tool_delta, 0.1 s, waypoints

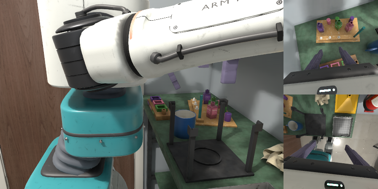R 149 96 458, 0 100 0, 6 0 -100, 128. L 168 301 1063, 46 89 0, 0 0 -100, 71. Base. Camera 427, 0 32 95, 100 -1 0

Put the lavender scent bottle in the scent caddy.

R500499500 L525474527501501499495 B500500500
